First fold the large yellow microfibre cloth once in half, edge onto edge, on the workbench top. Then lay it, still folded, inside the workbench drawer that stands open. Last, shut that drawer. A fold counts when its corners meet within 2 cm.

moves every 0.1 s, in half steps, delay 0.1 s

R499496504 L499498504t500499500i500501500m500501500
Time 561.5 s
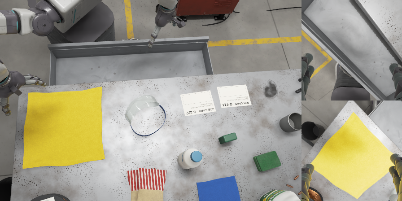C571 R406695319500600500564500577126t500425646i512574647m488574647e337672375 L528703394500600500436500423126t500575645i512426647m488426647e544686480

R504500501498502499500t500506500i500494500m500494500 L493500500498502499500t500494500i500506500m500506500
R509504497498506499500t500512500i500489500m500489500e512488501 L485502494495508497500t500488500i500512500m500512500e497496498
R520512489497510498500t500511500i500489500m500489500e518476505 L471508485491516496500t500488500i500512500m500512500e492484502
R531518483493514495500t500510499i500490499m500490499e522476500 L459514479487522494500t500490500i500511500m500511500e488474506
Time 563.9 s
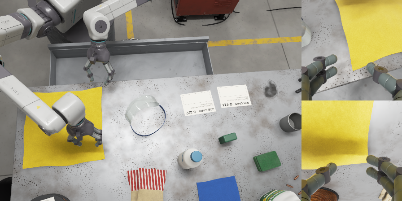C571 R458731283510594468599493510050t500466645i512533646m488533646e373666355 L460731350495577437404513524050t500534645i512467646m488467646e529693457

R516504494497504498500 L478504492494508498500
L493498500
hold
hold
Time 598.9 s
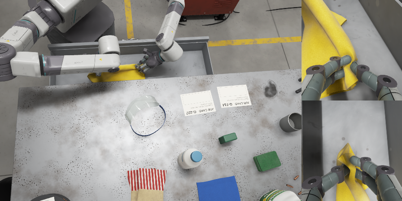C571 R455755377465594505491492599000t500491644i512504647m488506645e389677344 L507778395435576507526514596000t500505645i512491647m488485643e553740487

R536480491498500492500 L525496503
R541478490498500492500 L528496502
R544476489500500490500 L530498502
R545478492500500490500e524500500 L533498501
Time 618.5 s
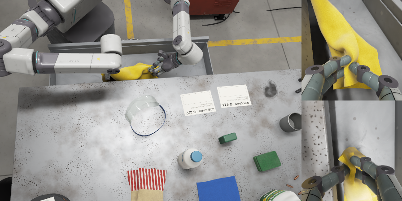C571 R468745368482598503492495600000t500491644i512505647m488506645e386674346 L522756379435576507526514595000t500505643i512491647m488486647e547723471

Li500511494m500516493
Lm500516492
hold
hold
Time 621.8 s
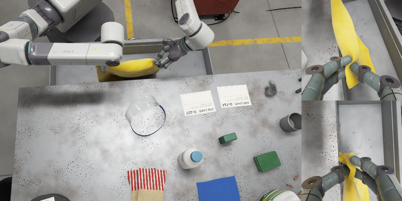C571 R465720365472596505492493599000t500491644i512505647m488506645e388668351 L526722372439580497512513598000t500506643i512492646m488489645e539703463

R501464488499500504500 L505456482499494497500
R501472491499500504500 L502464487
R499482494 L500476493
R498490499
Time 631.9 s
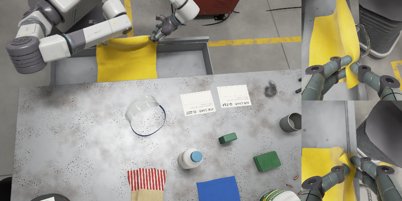C571 R461747414469595505492492599000t500491644i512505647m488506645e411673349 L523748419441580495509513599000t500506643i512492646m488489645e560722516

L498496499
L499496497
L499496497
R499498502
hold
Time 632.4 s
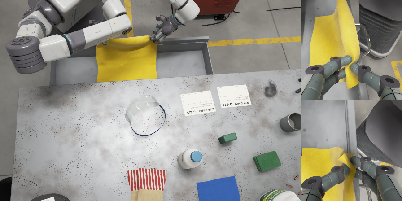C571 R461747414469595505492492599000t500491644i512505647m488506645e411673349 L523748419441580495509513599000t500506643i512492646m488489645e560722516

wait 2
R498498499 L498498499
R498502496 L498502492
R498510489500502500500 L498510482
R496520478 L497520466500502500500
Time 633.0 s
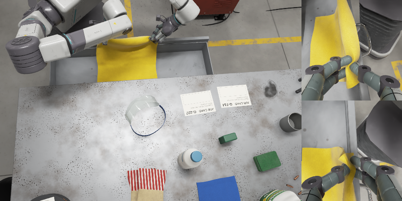C571 R461748413469595505492492599000t500491644i512505647m488506645e410674349 L523748417441580495509513599000t500506643i512492646m488489645e560722514

R495528468500504500500 L495528451500504500500
R494534462498506499500e488528479 L495532441500504500500
R496538461 L494536438498504499500
R498538464499504502500 L496538446498504499500
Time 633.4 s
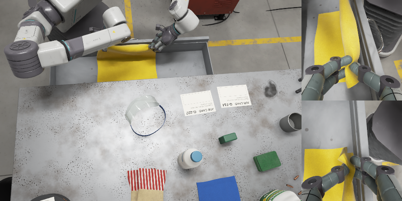C571 R460755406469595506495492600000t500491644i512505647m488506645e407678345 L522755406440580497512513598000t500506643i512492646m488489645e559725502

R497540469 L497542454
R498544474498502499500 L499546466e492516463
R500546478 L500546476e492516473
R499548480 L499548480e491520477
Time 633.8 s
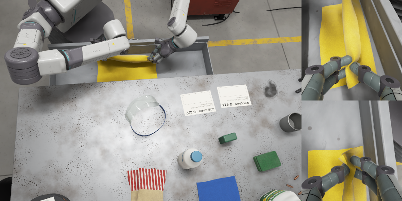C571 R460765399469595506497493600000t500491644i512505647m488506645e406682342 L522765397440580498514513598000t500506643i512492646m488490645e557729494

R500546483 L500546483
R499546484 L499546484
R500542486e510526490 L500540486
R500530490 L500530490
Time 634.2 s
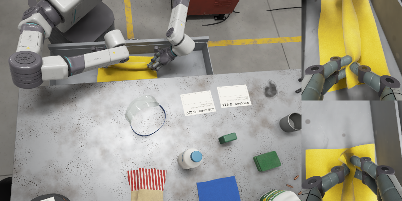C571 R460774396469595506497493600000t500491644i512505647m488506645e407685341 L522774393440580498514513598000t500506643i512492646m488490645e556732492

R499518494 L499518494
R498504499 L498506499
R497500501
hold
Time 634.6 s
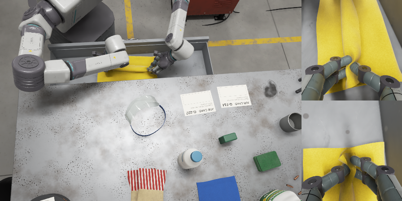C571 R460779394469595506497493600000t500491644i512505647m488506645e408688340 L522779391440580498514513598000t500506643i512492646m488490645e555734490

hold
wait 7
Lt500509503i500495501m500498502
Rt500513493i500488493m500491495 Lt500517503i500487501m500491502
Rt500496499i500507498m500508500 Lt500525502i500480500m500483501
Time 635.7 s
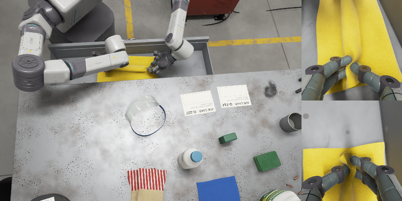C571 R460779394469595506497493600000t500491644i512505647m488506645e407688340 L522780391440580497514513598000t500507643i512492646m488489646e555734490

Rt500482501i500518499m500520501 Lt500521500i500479499m500481500
Rt500479502i500521499m500522501 Lt500510500i500488500m500488500
Rt500481502i500520500m500518501 Lt500502500i500496500m500496500
Rt500492501i500510501m500508501
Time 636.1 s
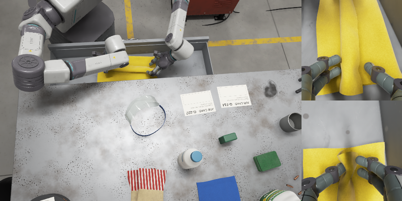C571 R460779394469595506497493600024t500478645i512518646m488520646e407688340 L522780391440580497514513598042t500531645i512471646m488472647e555734490

Rt500498500m500502500
Lt500499500
R499496497499500502500e505512496 L499496497497500501500
R501496491496500502500e506516495 L500496493494498501500
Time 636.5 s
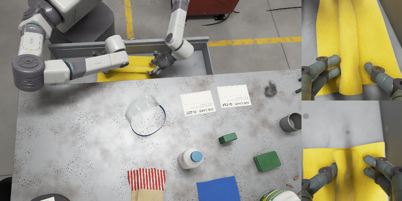C571 R460779394468595506497493600041t500470645i512528647m488528646e407689340 L522779391440580497514514598041t500529646i512472646m488472647e555734490

R501496484492500502500e505510496 L499498487491496503500
R499496480489498502500e509504501 L500498486488494504500
R500496478488498504500e510504500 L500498483487494505500
R501494477486500503500e511500502 L501496481487494505500
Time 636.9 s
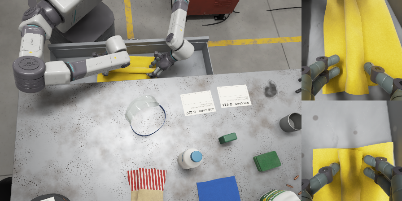C571 R460779389466594499496500600040t500470645i512528647m488528646e408690339 L522780387438578488509522597040t500529646i512472646m488472647e555737491

R500496476486500503500e510506500 L499496480485492504500
R498498474485498504500e511514495 L499498480484492506500
R501494474485498504500e514510500 L500494478481492506500
R502494472482498505500 L500496478481492506500
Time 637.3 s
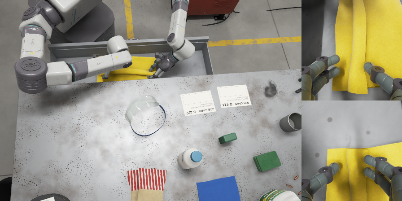C571 R460779383464593489496510599040t500470645i512528647m488528646e410691339 L522779382436573476503534594040t500529646i512472646m488472647e555739493

R500496471482498505500 L500496478481490506500
R500492471482498505500 L500492476481490506500
R499494473483500503500e512504501 L497494476482492505500
R500494471485500504500e511518495 L497494476482492505500
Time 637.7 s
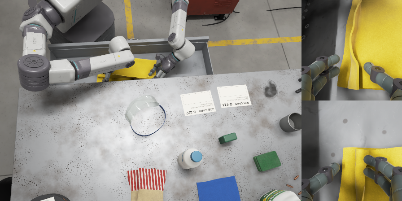C571 R461778377461589478494521598040t500470645i512528647m488528646e412689341 L522779377435567464496544590040t500529646i512472646m488472647e555742495

R500496468485498504500e511514498 L500494476483492508500
R500494468485498504500e511502502 L501494474483492508500e496514499
R501490474485498504500e511496505 L499492480484492506500e496510499
R500482483486498503500 L499480487486494503500e496506502
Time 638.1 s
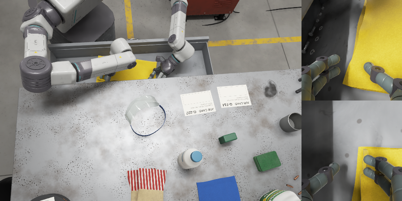C571 R461777369458585467492532594040t500470645i512528647m488528646e413690340 L523777371434557451488556582040t500529646i512472646m488472647e554746496

R497478501 L502478504
R497472515500500500500 L510472517
R497472525506502499500 L518470530506502499500
R496474531508502498500 L524472536508504498500
